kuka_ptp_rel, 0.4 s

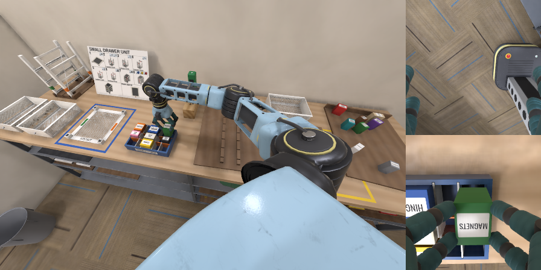R joints 66 34 -68 74 -111 93 -1, 560 -211 889, 0 0 -100, -80 -60 0, 31, tips 19 -24 130, 19 24 131, -19 23 131, -19 -24 131. L joints 3 104 18 105 -70 106 -70, 378 426 1142, 0 0 -100, 0 -100 0, 112, tips 19 66 131, 19 -66 131, -19 -66 131, -19 66 131. Torso joints 706. Base. Head -41 53. Camera 109 -48 1398, 45 -40 -80, -66 -75 0

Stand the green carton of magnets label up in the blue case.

R: PTP_REL {A1 -0.80, A2 -0.29, A3 -0.44, A4 -0.87, A5 -0.46, A6 -1.29, A7 -0.41}
R: GRIP(16.1)
